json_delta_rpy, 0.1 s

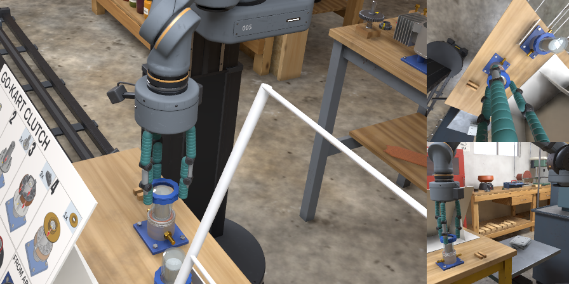R 468 -390 109, 0 0 -100, 98 -18 0, 56. Camera 1233 -810 772, -70 47 -54, 51 85 8

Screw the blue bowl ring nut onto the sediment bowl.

{"arm": {"position": {"x": 0.2, "y": -0.1, "z": -1.9}, "grip": 0.39}}
